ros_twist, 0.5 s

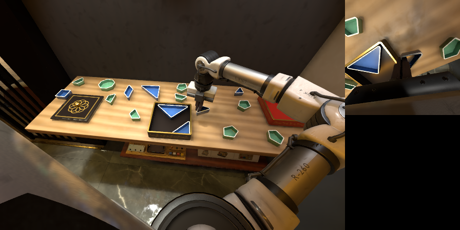R 704 149 87, 0 0 -100, 9 -100 0, 2. Base. Head 28 48. Camera 239 37 554, 59 31 -74, 47 -88 0

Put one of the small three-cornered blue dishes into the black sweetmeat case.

twist: {linear: {x: -0.018, y: 0.042, z: 0.000}, angular: {x: 0.00, y: 0.00, z: 0.73}}
gripper: {position: 0.000}
cmd_vel: {linear: {x: 0.000, y: 0.000}, angular: {z: 0.000}}
head: {pan: 0.00, tilt: 0.00}
